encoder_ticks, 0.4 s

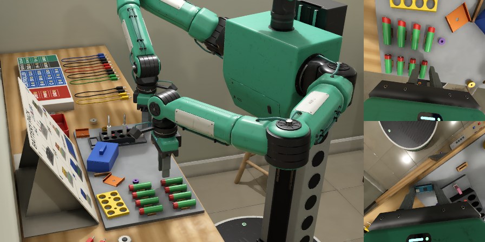R joints -52 125 35 139 87 -60 -61, 378 -271 879, 0 0 -100, 70 72 0, 51. L joints 91 27 -94 106 -90 87 -119, 532 55 914, 0 0 -100, -30 -95 0, 26. Torso joints 582. Camera 1294 1138 1767, -53 -71 -46, -81 59 3
1456,3466,2443,3628,3038,1367,1349,51,3081,2357,983,3251,1019,3033,696,26,582

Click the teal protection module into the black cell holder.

1450,3468,2441,3627,3031,1372,1353,51,3081,2357,983,3251,1019,3033,696,26,582
